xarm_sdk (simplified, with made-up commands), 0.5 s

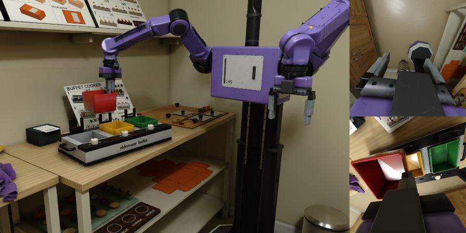R 485 -496 255, 5 -2 -100, -99 14 -5, 5. L 441 340 270, 0 0 -100, 0 -100 0, 94. Base. Camera 1288 642 472, -72 -65 -24, -67 74 1
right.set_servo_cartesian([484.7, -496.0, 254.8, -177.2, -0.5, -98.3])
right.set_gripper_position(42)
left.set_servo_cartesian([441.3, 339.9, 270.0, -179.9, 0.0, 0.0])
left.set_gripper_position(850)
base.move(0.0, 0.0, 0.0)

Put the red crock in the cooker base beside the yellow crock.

right.set_servo_cartesian([583.8, -456.1, 178.7, -175.9, -0.7, -91.9])
right.set_gripper_position(0)
left.set_servo_cartesian([440.7, 340.2, 270.3, -180.0, 0.0, 0.0])
